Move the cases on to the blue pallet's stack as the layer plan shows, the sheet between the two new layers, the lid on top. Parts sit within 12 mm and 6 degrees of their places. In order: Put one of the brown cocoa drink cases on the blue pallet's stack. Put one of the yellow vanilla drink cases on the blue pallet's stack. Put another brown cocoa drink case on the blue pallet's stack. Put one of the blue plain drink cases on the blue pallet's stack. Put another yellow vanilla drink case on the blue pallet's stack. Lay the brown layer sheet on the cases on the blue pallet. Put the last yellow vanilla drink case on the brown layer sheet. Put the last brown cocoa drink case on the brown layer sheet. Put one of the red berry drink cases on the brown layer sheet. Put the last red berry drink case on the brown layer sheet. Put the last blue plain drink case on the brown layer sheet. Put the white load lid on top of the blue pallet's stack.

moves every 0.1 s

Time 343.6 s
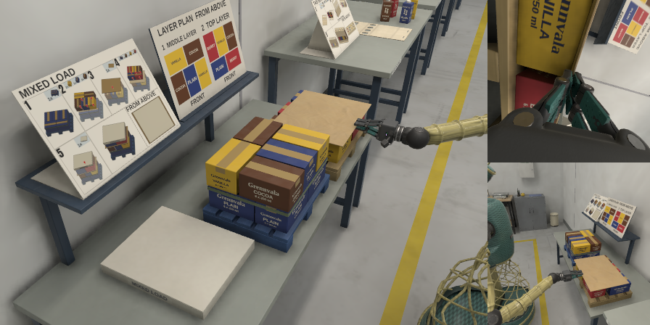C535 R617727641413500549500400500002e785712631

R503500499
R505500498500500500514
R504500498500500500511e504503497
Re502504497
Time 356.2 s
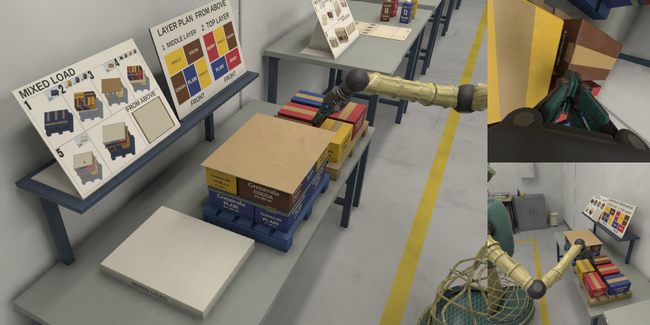C535 R574717638450582528429442540000e718698639

R497516500499500500500
R498519500e501510494
R499516499
R504513496
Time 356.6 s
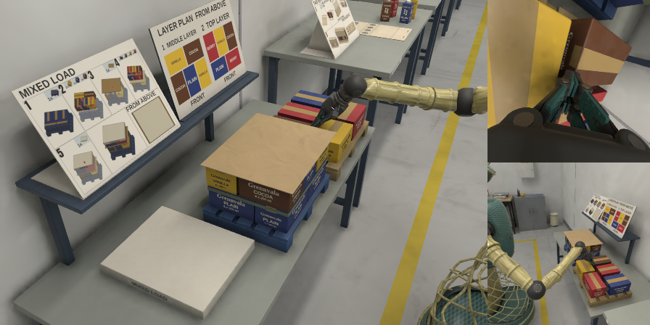C535 R573724638450582527429443541000e718701637

R511509494
R521505489
R530505484e525508502
R528505484e523509501
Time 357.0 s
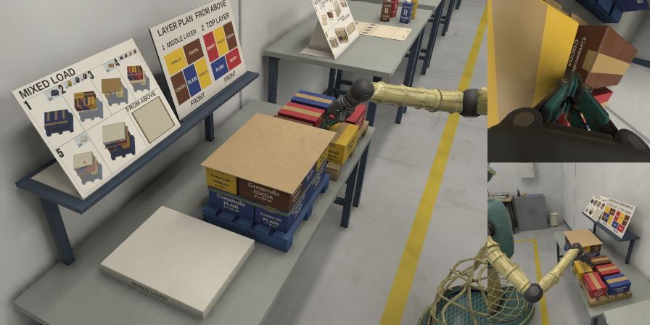C535 R580726634449582528429442540000e726703638

R520504488e517505501
R510504493e509502501
Re503502500
hold
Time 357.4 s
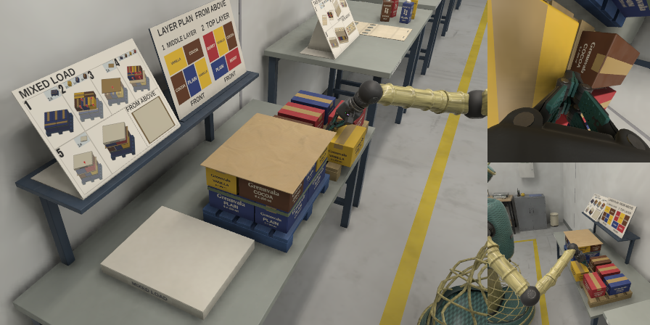C535 R585726631449581528429442540000e730704638

hold
R500497499
R498488498500500500500
R500479493501502502500
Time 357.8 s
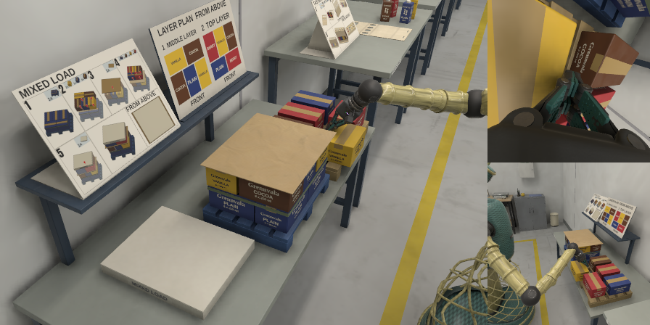C535 R585724631449582528429442540000e729703639

R504476488503505505500e499501498
R511476479505508508500e504509494
R517478470507510510540e506513492
R521480465509512512540e505516490
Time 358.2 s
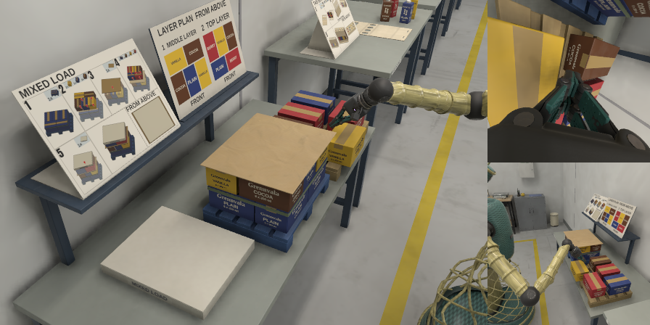C535 R588715624446576536438434543000e730706637

R521482464509513512540e501517487
R520486464510512511540e496518485
R518489465511512511540e492518483
R518494464511513510540e488520481
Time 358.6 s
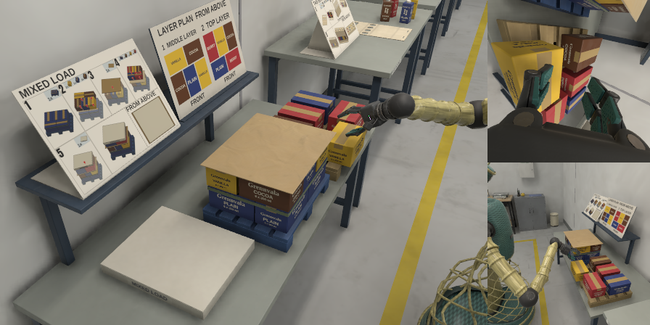C535 R598708607442557558460418541077e730713631

R517497465511513510535e485519479
R514507468512513509500e486520478
R511516475512513508500e488519478
R508525483513512508500e492518480
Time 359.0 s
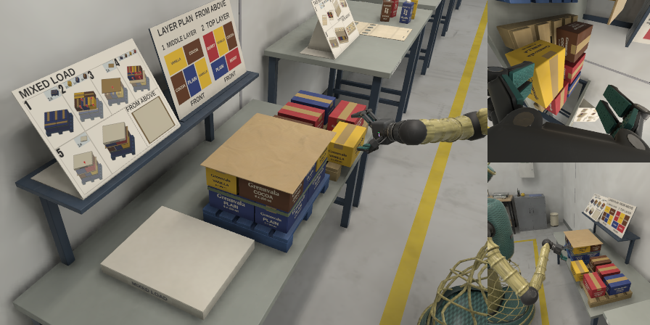C535 R604710595448538576479408532112e725721623

R506531488513512508500e495519479
R504535493513513507500e500527470
R503539495513512506500e507536458
R502541497514512505500e513541449
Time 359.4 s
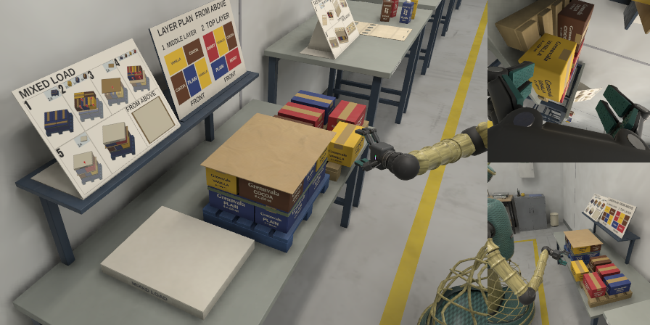C535 R606724591460517590494402516112e725733610

R501541498513511505500e514540445
R501533498510509504500e511531453
R500521499507505502500e508521466
R500510500504502501500e505510482
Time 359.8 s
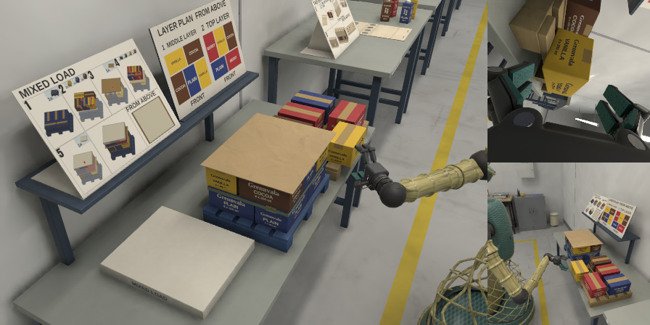C535 R606738591472501596500400501112e729746590

hold
hold
hold
R499500506500500499500
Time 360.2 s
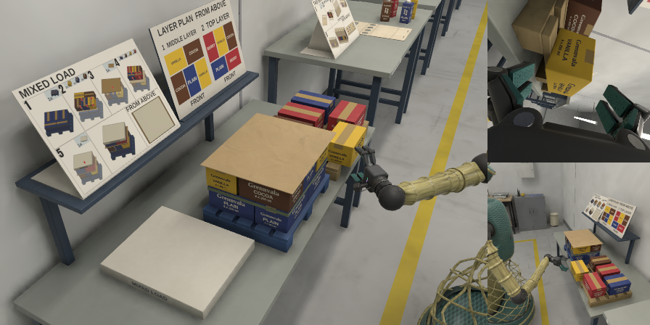C535 R607739591472500596501400500112e730747589

R497500514500501499500
R495501522
R494502526
R495501523e502497508
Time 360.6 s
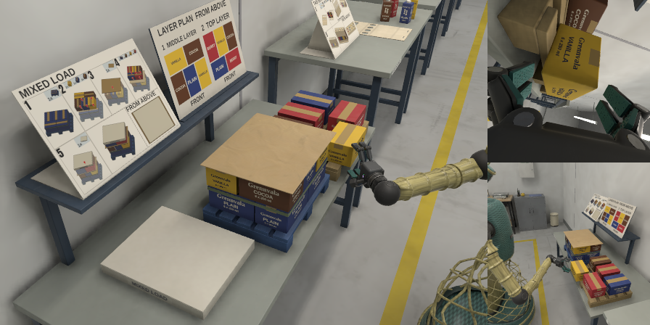C535 R605739599473500596500400500112e730745593

R496500516
R498500507
R499499502
hold
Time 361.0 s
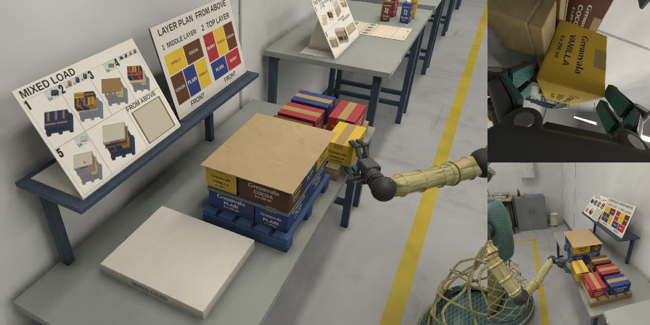C535 R604739603473500596500400500112e730744594

R500499500500500500460
R500500500500500500460
R500500500500500500460
R500500500500500500475
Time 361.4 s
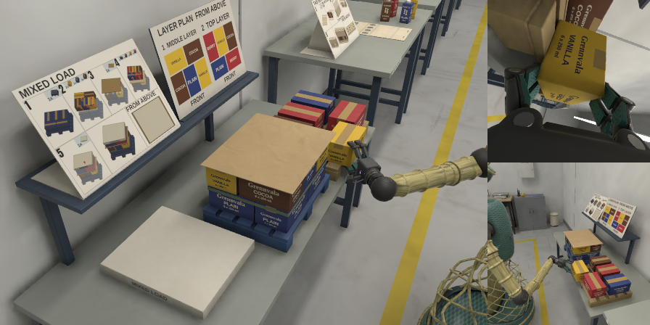C535 R604739604473500596500400500092e730744594

R500499500
R500496500
R500492499
R500485499
R500480498
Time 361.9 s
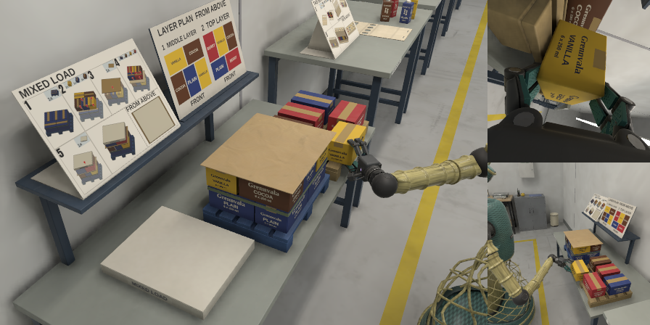C535 R604737603473505596498400505092e730744595

R499480499
R499482499e498497503
R500488500
hold
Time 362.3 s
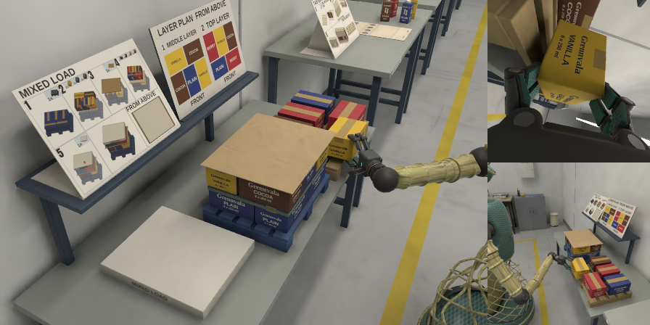C535 R604732603473505596499400504092e729743595

hold
hold
R500490499505498501500
R500482499506495501500
R499469499506490501500
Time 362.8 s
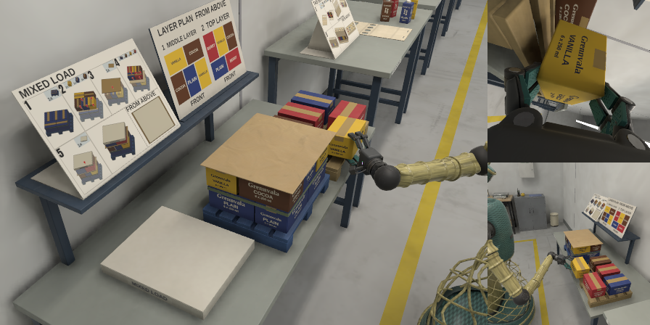C535 R603729603469505595498400504092e730742597

R498458499505487502500e511486526
R497448500505485502500e511483529
R498444500506484502500e512479534
R501441500506483503500e514475537
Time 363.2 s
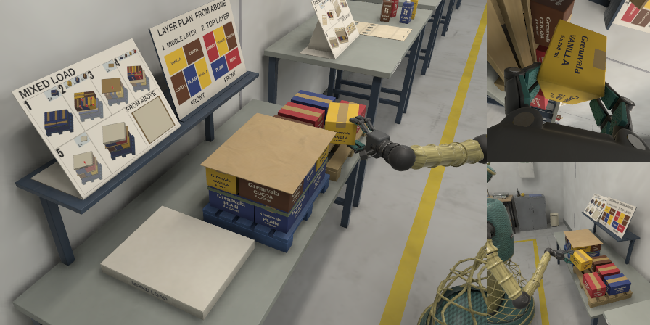C535 R602710602448505585497400504092e735736609

R502440500505483503500e514473536
R500443498505483503500
R496447494505483504500
R492455488504483504500e503477525
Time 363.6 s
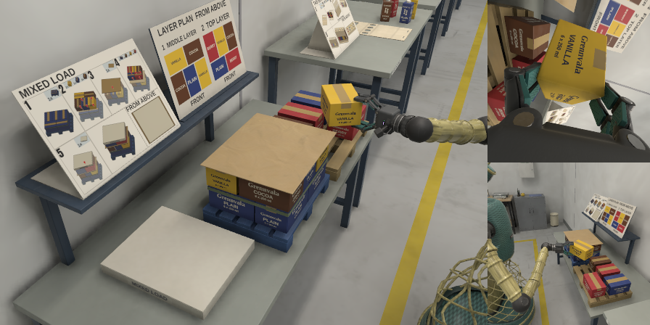C535 R602691601428505570496400503092e740723624

R487460483504483504500e498481518
R483469475504484505500
R479475469504483505500
R476485462503483504500e486492504
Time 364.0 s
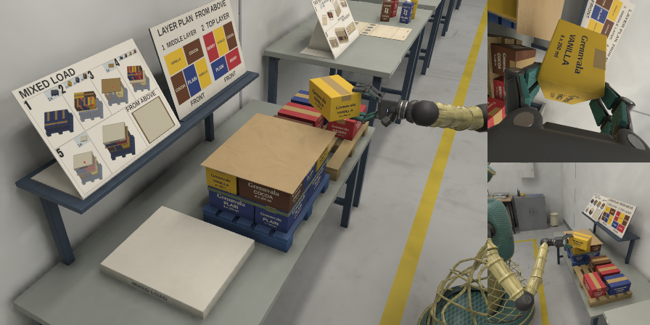C535 R594677591411505545495400502092e737714632

R475489458502483504500e483497499
R474494454502482505500e482499497
R474496454502482505500e482499497
R476497455502483505500e480498496
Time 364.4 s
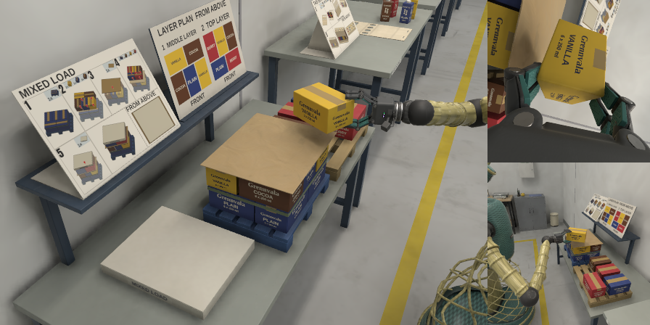C535 R583675572402505518495400500092e728711633

R477498458501483505500
R478502460500482506500
R481508464500483505500
R485515471500484505500e496506494
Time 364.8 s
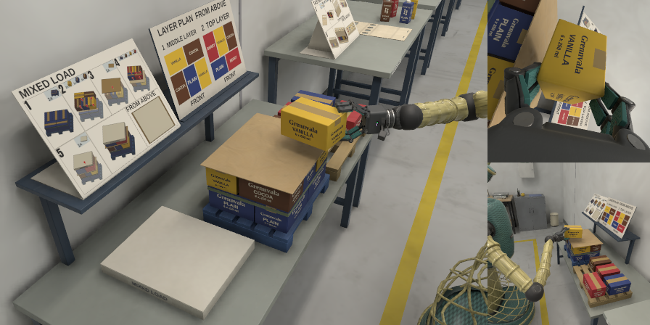C535 R573678555400504491496400499092e720704635

R488519478500485505500
R494518487500489505500
R498512495500494504500
R500504498
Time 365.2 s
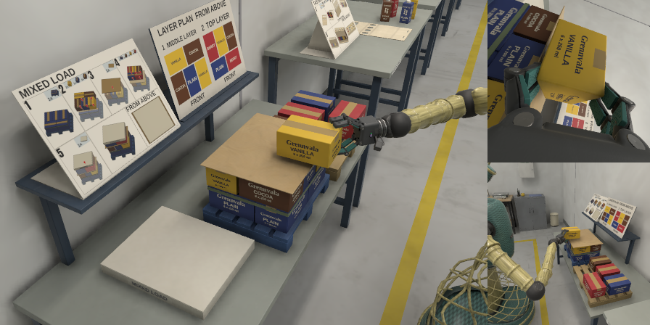C535 R570687549404504474497400498092e720702637

hold
hold
R500495499498499507500
R501495500497499508500
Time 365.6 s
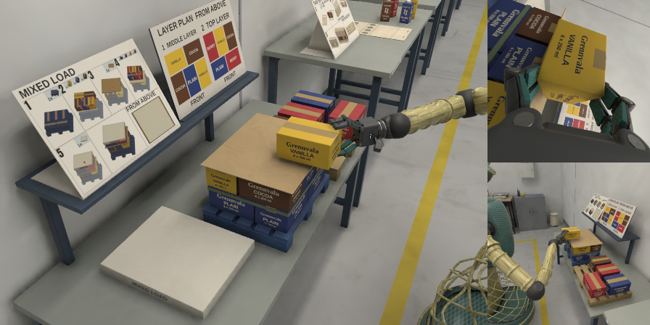C535 R570688548404503473497400498092e720703636

hold
hold
R499499500499500506500
R499503501498500507500
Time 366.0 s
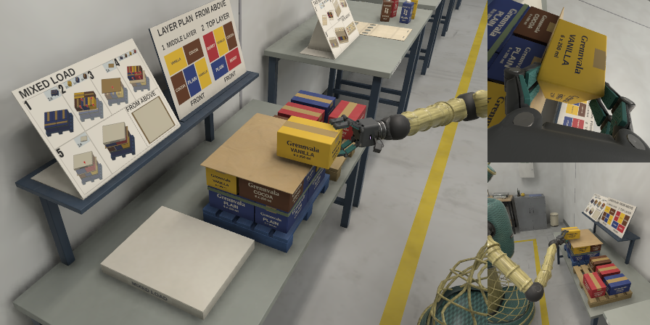C535 R570688549404501472500400499092e721706635

R500506502498501506500
R500504501
R500502499
R500499499499500506500
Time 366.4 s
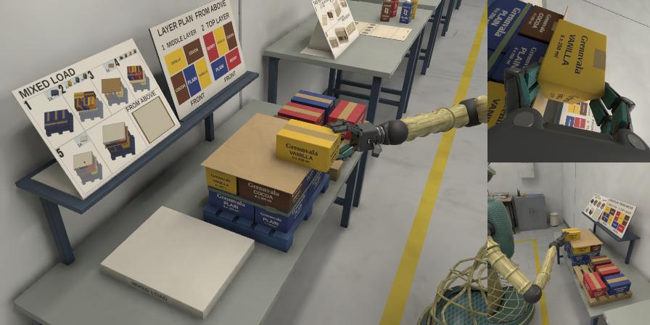C535 R570692550404500473500400500092e723710632

hold
R501499499499500501520
hold
hold
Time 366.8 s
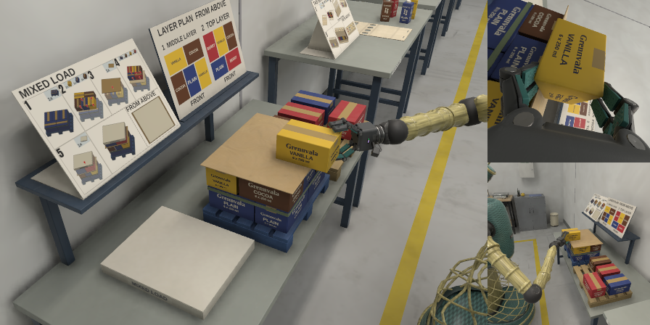C535 R569692550404499473501400500105e723709632

hold
hold
hold
hold
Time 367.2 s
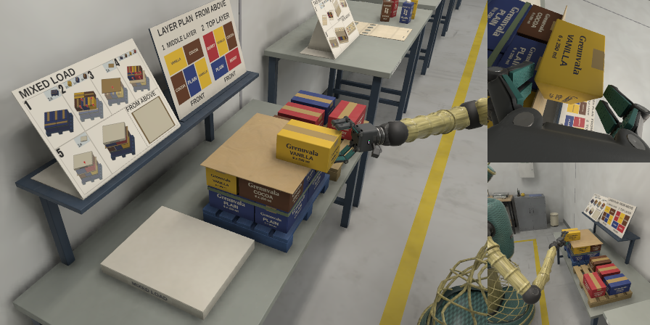C535 R570692550404498473502400501112e724712631

hold
hold
R507501501
R515501504
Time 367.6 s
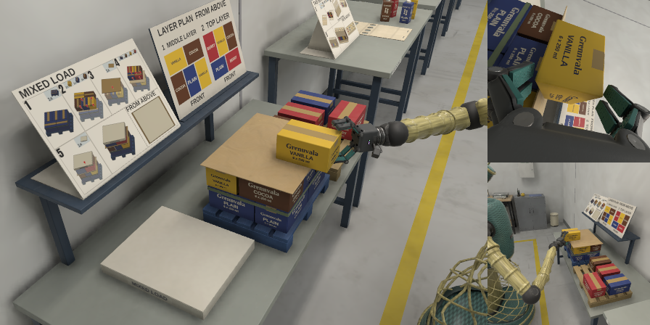C535 R571692550404498473502400501112e725712631

R523501507
R526501508500501500500
R519500502500504499500
R508499494501507497500e499510493
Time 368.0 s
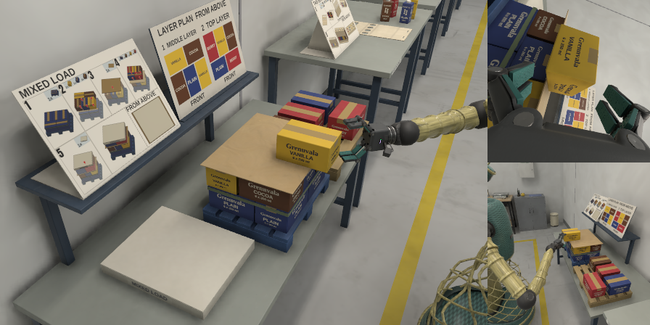C535 R580693552403498476502400501112e734713633

R499499488501511496500e485515485
R497499485501515495500e477519478
R497499484501517494500e472521471
R498500482500518493500
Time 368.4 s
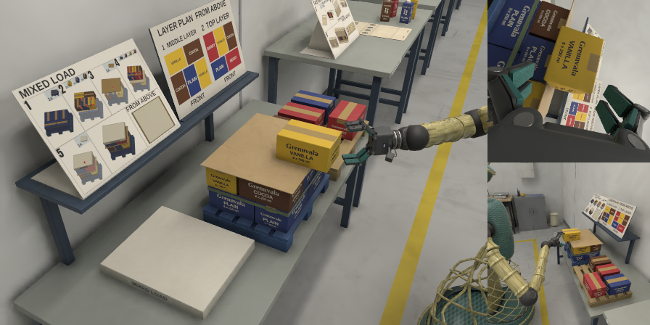C535 R580693547400506495494400500112e726720625

R497500482500518493500
R496501483500518494500
R496501483499518494500e464522456
R496502483498518494500e465521452
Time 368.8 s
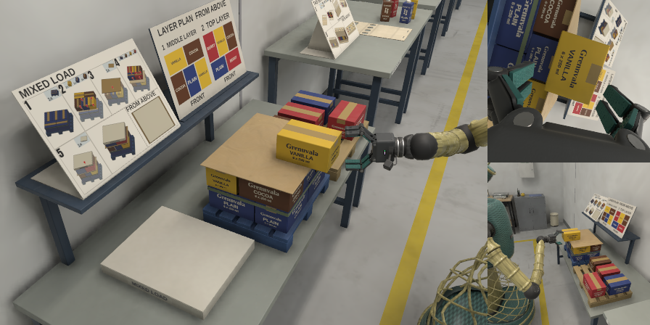C535 R579693540403515520485401503112e712729609

R495502483498518493500e464518450
R495501483498517494500e465514451
R497501484498515495500e470510457
R498500487499512496500e476506466
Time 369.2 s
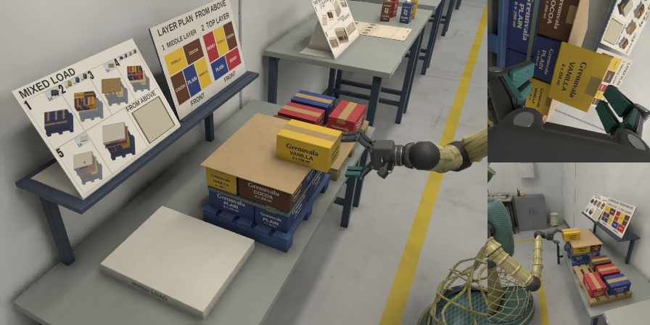C535 R577694533412524541479403511112e698735590

R499499493500507497500
R500500498500503499500
hold
R500500500500500500460
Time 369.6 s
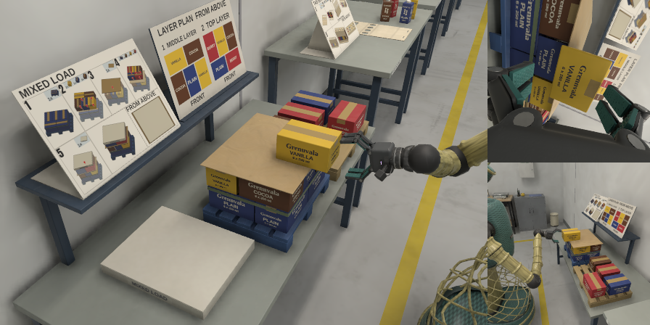C535 R577694531415526547477403512112e695736585

R500499499500500500460
R500499499500500500460
R500500500500500500460
R500500500500500500460
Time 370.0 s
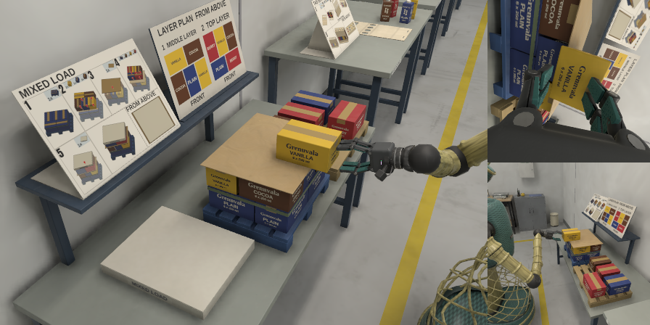C535 R577694531415526547477403512056e695735585

R500500500500500500460
R500500500500500500469
hold
hold
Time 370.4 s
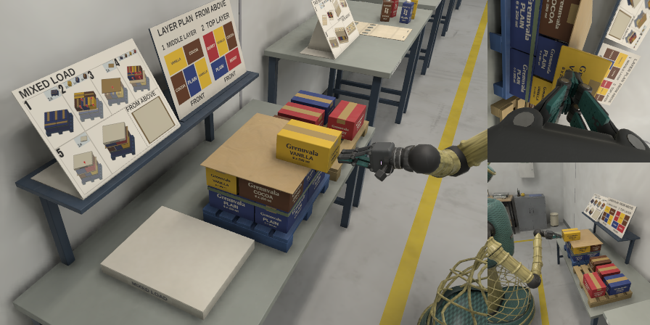C535 R577694531415526547477403512000e695735585

hold
R499500500
R495499503
R489499506
R482500509e494495501
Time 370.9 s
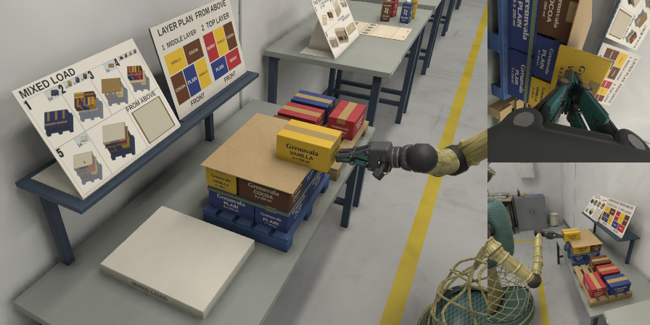C535 R574693533415526547477403512000e694735585

R476501512e492494502
R471500516e490492504
R467500520e488490506
R466501521e488489506
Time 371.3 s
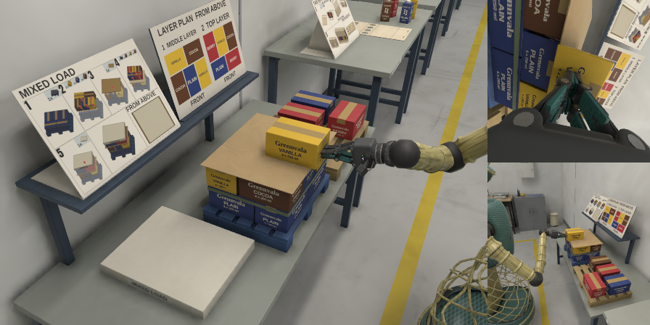C535 R563694539415526547477403512000e690731587

R467501520e488489505
R466501520e487488504
R464501520e486487503
R463501519e485487501
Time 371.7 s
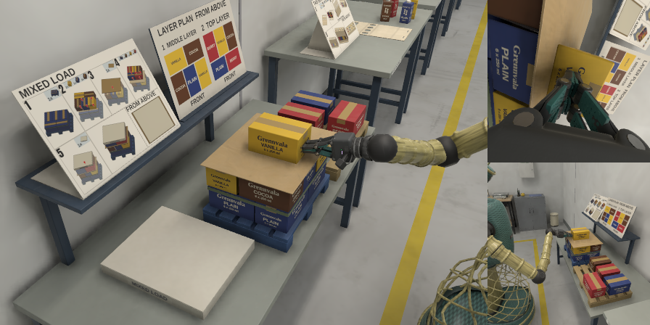C535 R549694547415526547477403512000e684726588

R465501517e484487500
R467501515e484488500
R470501514e486489499
R477501511e490492499
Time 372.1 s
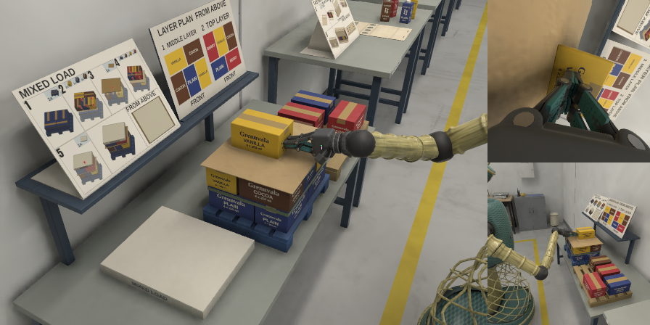C535 R535694553415526547477403512000e678721588

R484501509
R492501505
hold
hold
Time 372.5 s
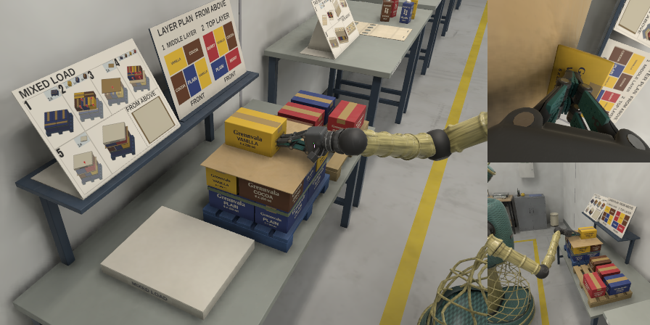C535 R531694555415526547477403512000e676720588

R506499498
R514497496
R521497502499500498500
R524498513498500496500e515505512
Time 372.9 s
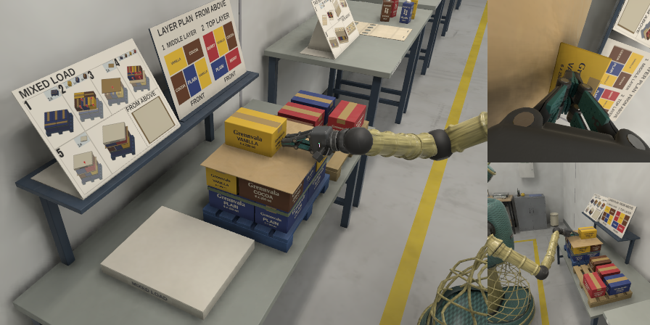C535 R536693555416527546476404513000e678721590

R526500529496500494500e520504520
R526501542495500492500e523500527
R520499551495500491500e520493530
R512497556495500491500e516488530
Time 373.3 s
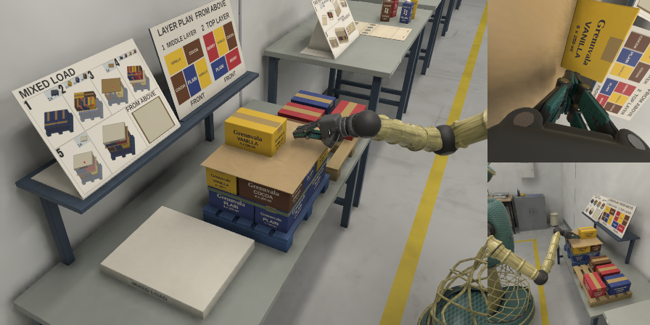C535 R547693571419539544466408519000e688721601

R503497558495501491500e510485528
R497499558496501491500e505483525
R493499555496500491500e502481522
R492501552495500492500e501472528
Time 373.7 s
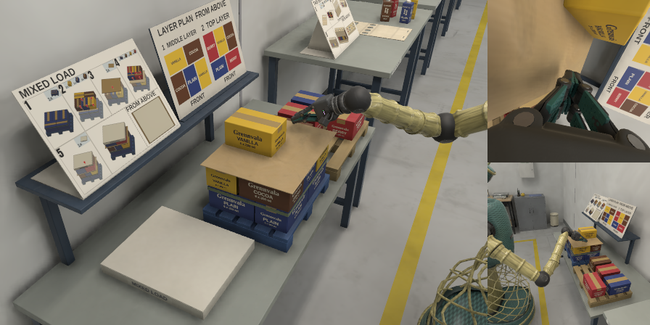C535 R546692595425552541455414525000e691714612

R491504554495500492500e502465534
R489508555496500492500e500467529
R485511554496500491500e497463527
R481514551495500491500e492466519
